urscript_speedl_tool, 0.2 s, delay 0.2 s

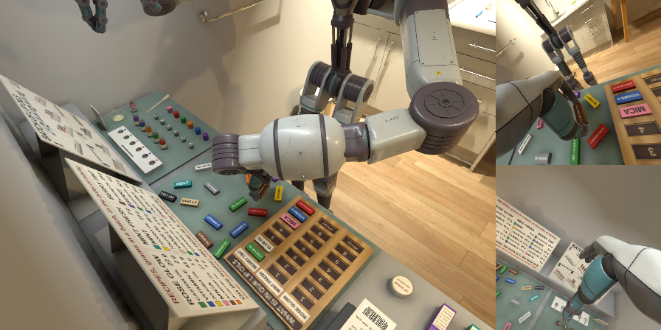R -278 235 711, 0 100 0, -71 0 -70, 119, tips 21 -13 152, 30 130 154, 6 130 155. L 13 703 591, 0 100 -1, -51 -1 -86, 33, tips 22 -21 153, 21 -94 154, 9 -56 79. Camera 782, -3 71 70, 100 4 0

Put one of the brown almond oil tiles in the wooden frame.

speedl(in_tool([0.000, 0.000, 0.000, 0.00, 0.00, 0.00]), a=5) # right
rq_move(0) # right
set_thumb([0.000, 0.000, 0.000]) # right
set_index([0.000, 0.000, 0.000]) # right
set_middle([0.000, 0.000, 0.000]) # right
speedl(in_tool([0.056, 0.185, 0.001, 0.01, 0.02, -1.78]), a=5) # left
rq_move(216) # left
set_thumb([0.000, 0.000, 0.000]) # left
set_index([0.000, 0.000, 0.000]) # left
set_middle([0.000, 0.000, 0.000]) # left
